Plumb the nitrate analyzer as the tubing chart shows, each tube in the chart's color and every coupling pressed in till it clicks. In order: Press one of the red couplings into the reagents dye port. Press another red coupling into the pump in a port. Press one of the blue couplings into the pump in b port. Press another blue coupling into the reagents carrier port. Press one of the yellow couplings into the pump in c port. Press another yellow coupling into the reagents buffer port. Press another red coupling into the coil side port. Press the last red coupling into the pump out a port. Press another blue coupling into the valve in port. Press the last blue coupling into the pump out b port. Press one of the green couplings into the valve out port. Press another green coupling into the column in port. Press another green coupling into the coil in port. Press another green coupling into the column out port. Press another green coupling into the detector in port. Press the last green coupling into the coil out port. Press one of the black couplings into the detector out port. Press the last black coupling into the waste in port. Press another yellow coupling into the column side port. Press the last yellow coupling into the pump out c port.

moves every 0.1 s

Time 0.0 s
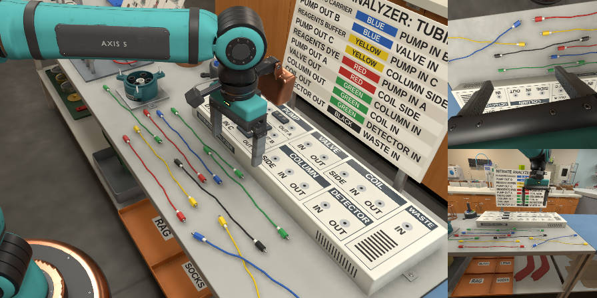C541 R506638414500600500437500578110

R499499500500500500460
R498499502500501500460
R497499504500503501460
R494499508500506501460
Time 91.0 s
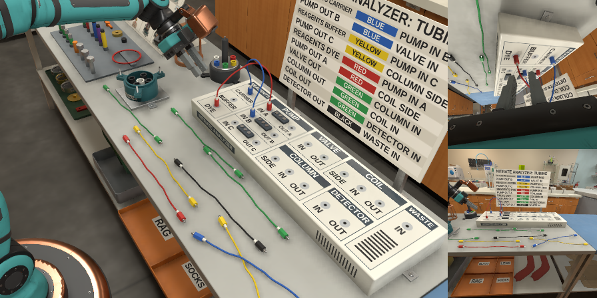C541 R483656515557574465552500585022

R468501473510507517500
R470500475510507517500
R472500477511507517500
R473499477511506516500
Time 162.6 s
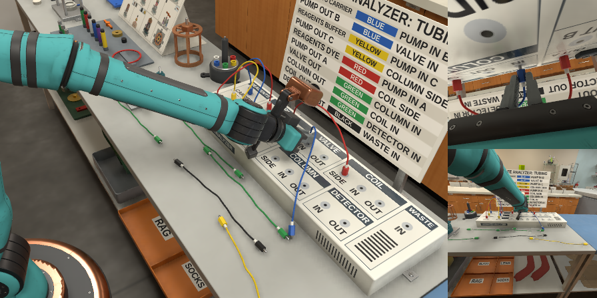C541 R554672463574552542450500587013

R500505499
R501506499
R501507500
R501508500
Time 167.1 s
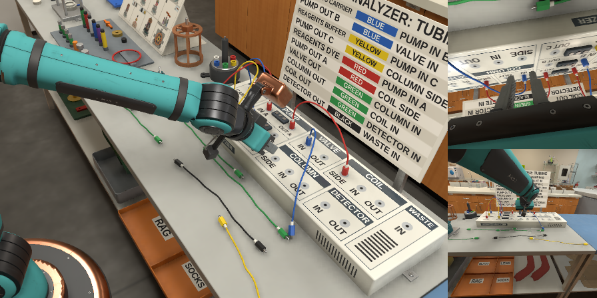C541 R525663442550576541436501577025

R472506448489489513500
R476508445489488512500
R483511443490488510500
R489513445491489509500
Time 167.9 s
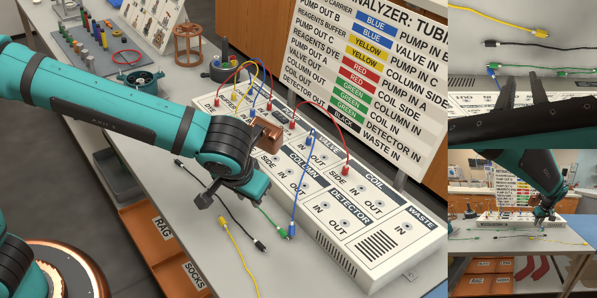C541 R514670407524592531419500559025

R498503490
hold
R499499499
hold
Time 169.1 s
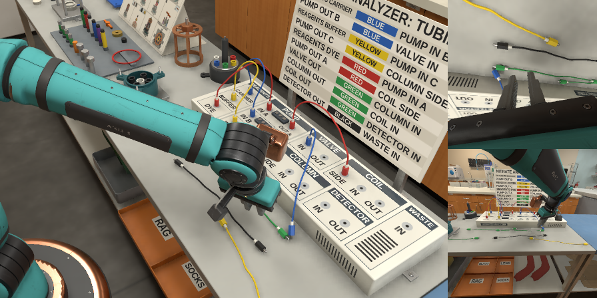C541 R518672404517594531412501548019

R514499495498486500500
R515499495498486501500
R516500495498486501500
R516501496497485501500
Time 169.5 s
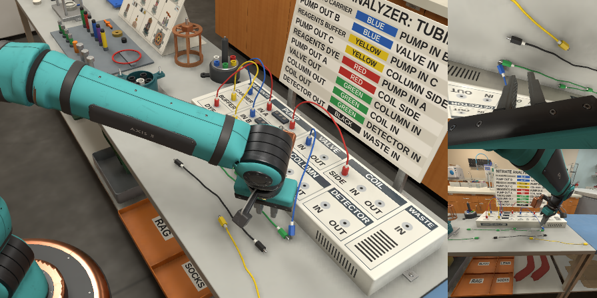C541 R524672402511595531405501531019

R516502496497485500500
R516503497498485500500
R518504498498486501500
R519507500498487501500
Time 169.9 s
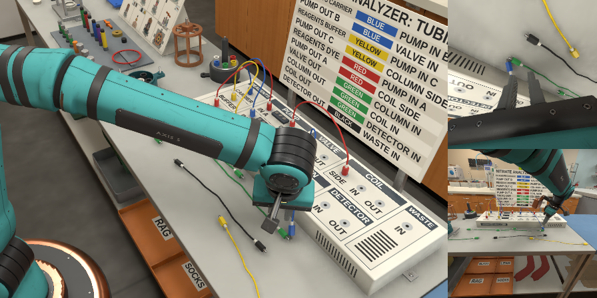C541 R531674400504595529401501513019

R520509503498490501500
R518512506499494500500
R514517507
R509520507
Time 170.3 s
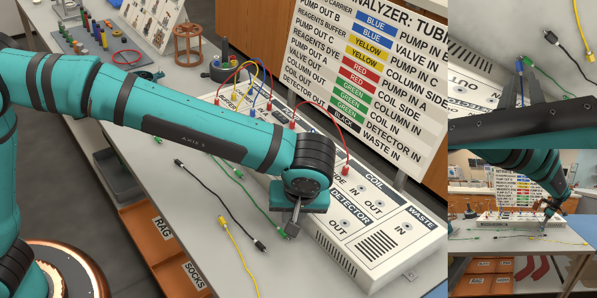C541 R538679402502596528400500505019

R504520505
R500517503
R498513502
R498508502
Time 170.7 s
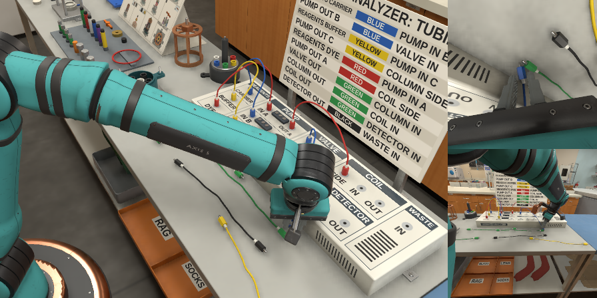C541 R538686404502596528400500506019

hold
R499500501
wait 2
R499500500
R499502499500500500480
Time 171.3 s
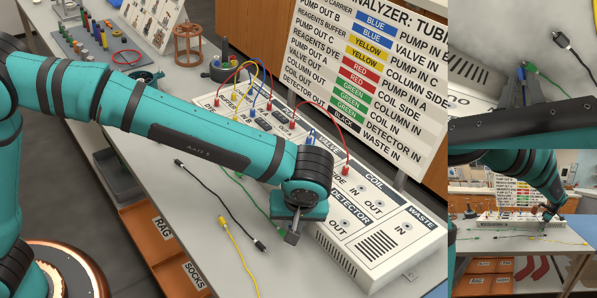C541 R538687404502596528400500506019

hold
R498501499
hold
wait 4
R499497498
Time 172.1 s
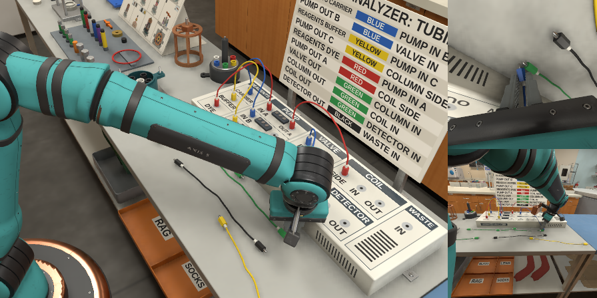C541 R538687404502596529400500506013

R499492496
R498485495
R496477494501501500500
R494468495502503500500
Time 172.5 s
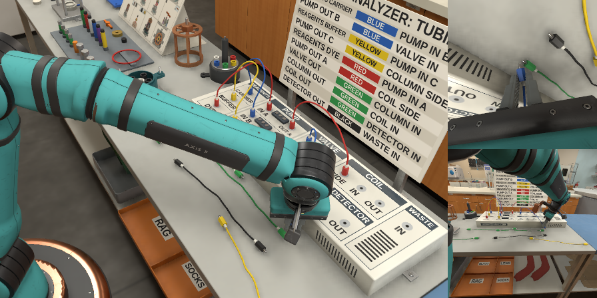C541 R538682402502596529400500506013

R493461497503505499500
R488461507507508498500
R483465518510511497500
R479473526512514497500
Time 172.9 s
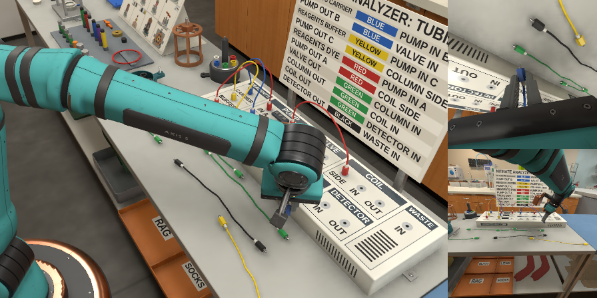C541 R533669405508593537402501518013

R477479530513515497500
R476484532513515497500
R475487532513515496500
R476490533513516496500
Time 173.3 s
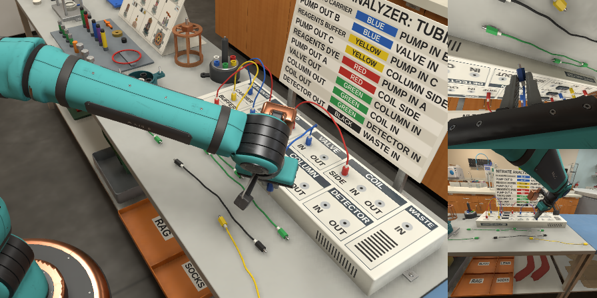C541 R525664417520585549407501537013

R477493534512516496500
R481496537511516495500
R485497540510516494500
R490496542509516494500
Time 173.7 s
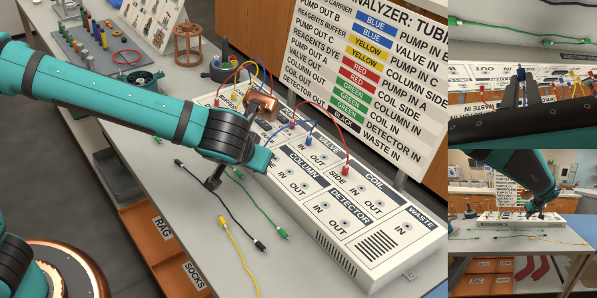C541 R519663431535576554417500555013

R494495542508516494500
R500495543508516493500
R505497544507515493500
R509498545507515493500
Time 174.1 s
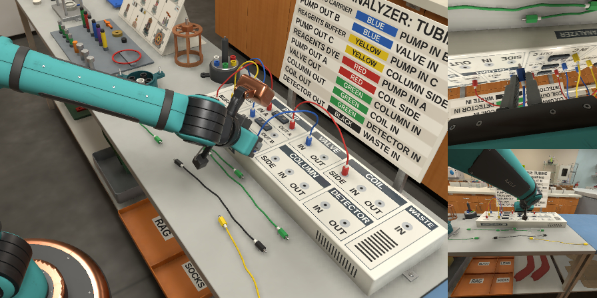C541 R519662446552568552429500570013

R513498544506514492500
R518498543506513492500
R522499540506512492500
R525502538505511493500
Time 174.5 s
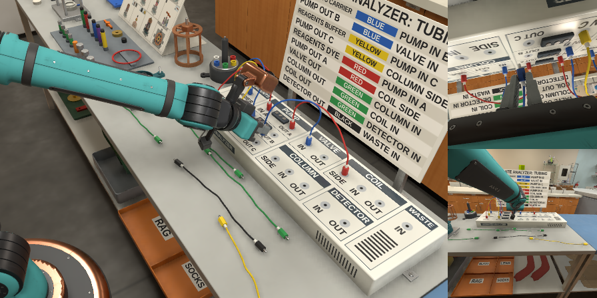C541 R526662462565559547442500581013

R524504534504510493500
R520507529503507494500
R514510522502504496500
R508511514
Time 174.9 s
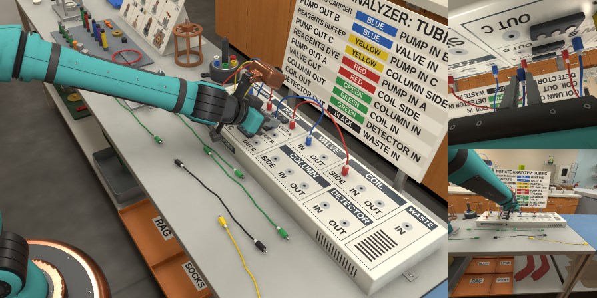C541 R533666472573553543449500586013

R503509507
R500505502
hold
R499499500
R499499500
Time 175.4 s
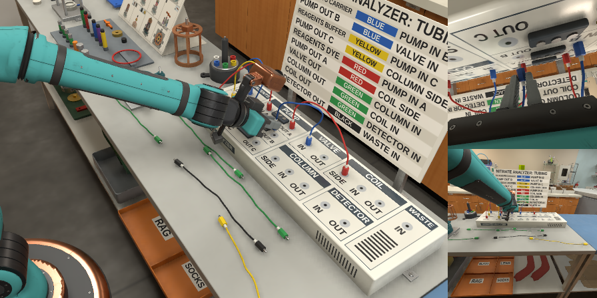C541 R534668473573553543449500586013

hold
hold
R498499500502500497500
R498500500503500494500
R498504499503500495500
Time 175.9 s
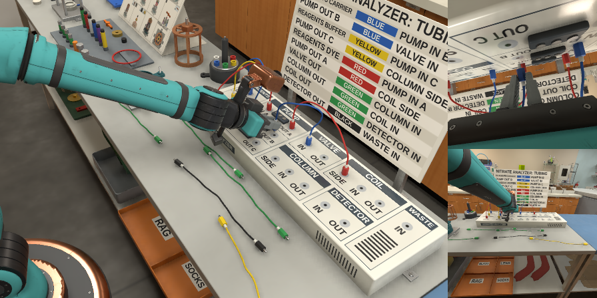C541 R533668473574550544449500586013

R499507499
R500508499
R500506500
R499504500
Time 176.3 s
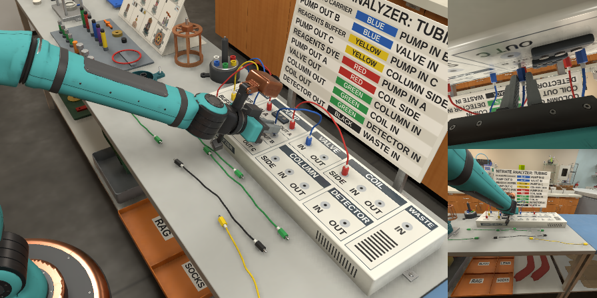C541 R534671473575548545449500586013

R499504499
R499504499
R499505499
R499506499
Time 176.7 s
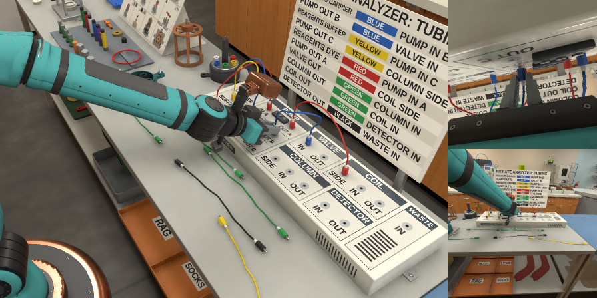C541 R533672472575547545448500586013

R499507499
R499508500
R500508500
hold
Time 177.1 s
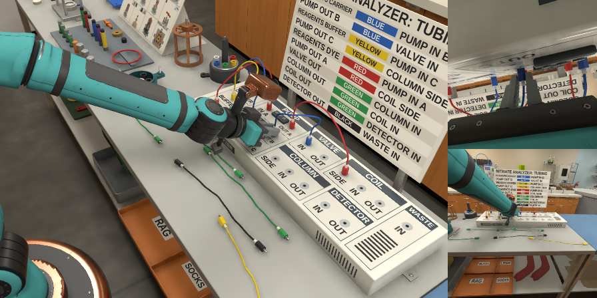C541 R533673472576547545449500586013

hold
hold
R499505500
R499503500
R499502500
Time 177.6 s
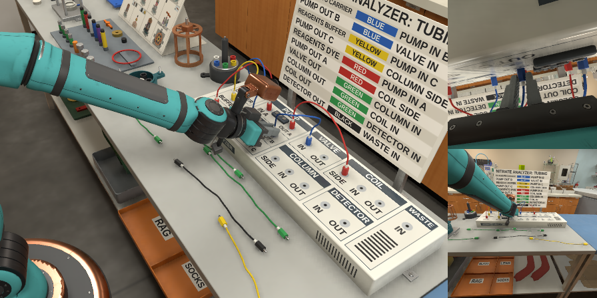C541 R533673472576547545449500586013

R500500500
hold
R500499500
hold
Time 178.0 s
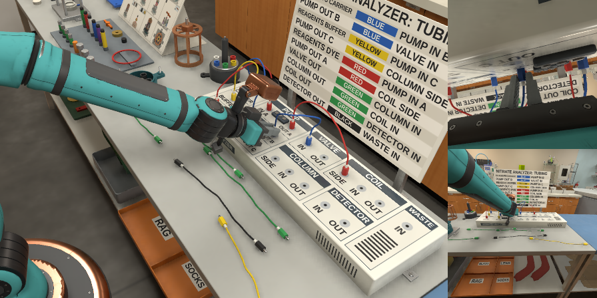C541 R533673473575548545449500586013

hold
hold
R499499500500500500515
R499499500500500499504
hold
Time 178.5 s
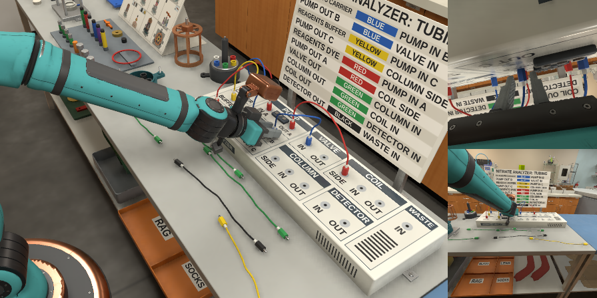C541 R534673472575548545449500586019

hold
hold
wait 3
R494496497
R489494494500500500503
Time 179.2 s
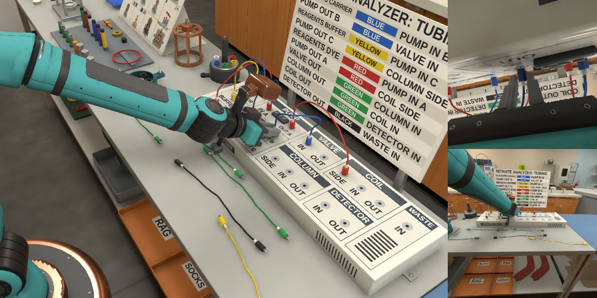C541 R533673472576548545449500586017

R481489489
R476486486499500501500
R475485487498501503500
R477486489497502505500
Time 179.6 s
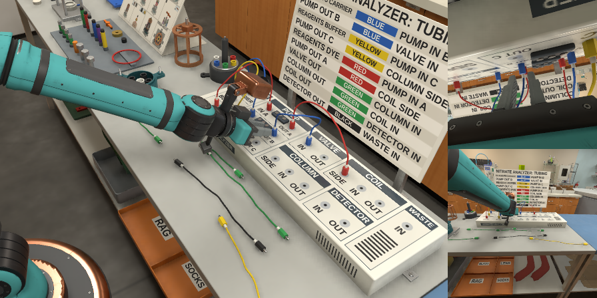C541 R526669468575549545449500586020

R480488491497502506500
R481488491496502507500
R482488493495503508500
R484488493495504509500
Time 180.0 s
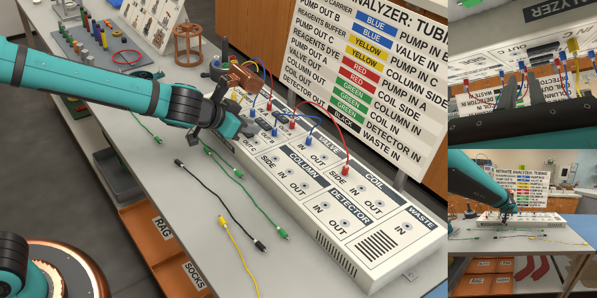C541 R519665465572557540451500587020

R485489494494504510500
R482491493494505512500
R478492491493507515500
R476495490493510517500
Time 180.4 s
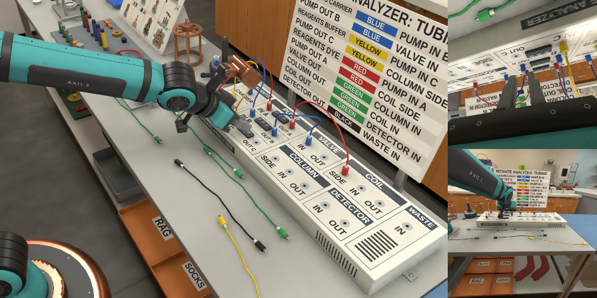C541 R512662463564570531456500590020

R477497491493511517500
R477499493495513517500
R478500494496513516500
R478500494497514516500
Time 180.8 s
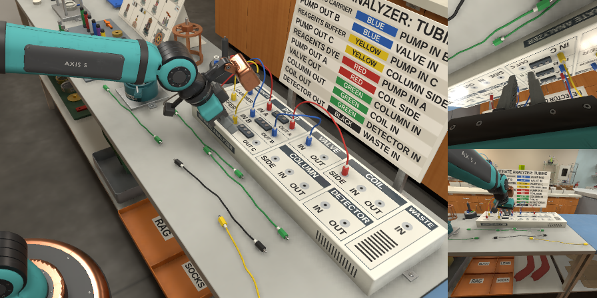C541 R504661460552584517471498596020

R479500494497514515500
R480500495498515515500
R482500497499515515500
R483501499499516515500
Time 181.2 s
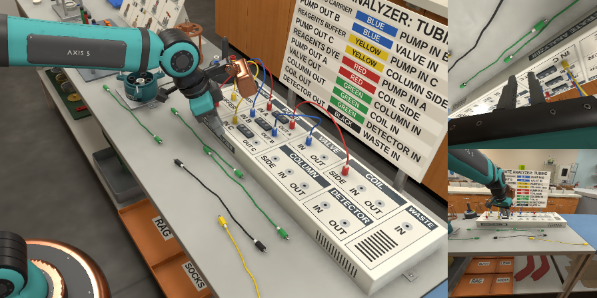C541 R497661458537593507490497599020

R484501500499516514500
R485502500500516514500
R486502499500515514500
R487502500501516514500
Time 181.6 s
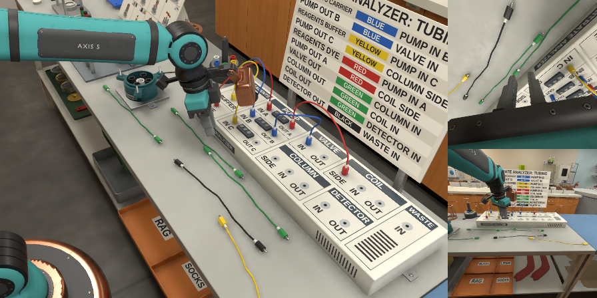C541 R492662458521598500511497599020

R487503501501516514500
R489504502501516513500
R491504503501516513500
R493505504502516513500
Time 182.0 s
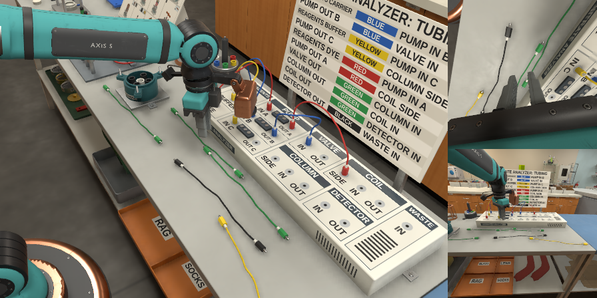C541 R488664459504600499531499595020

R495506506503516513500
R497505507504516512500
R499506507505517511500
R501506507506517510500
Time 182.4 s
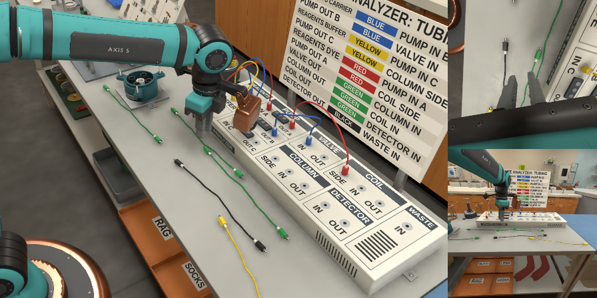C541 R488666462489599505550501586020

R502506507507517509500
R503507508508517509500
R503508508509517509500
R503510509510517509500
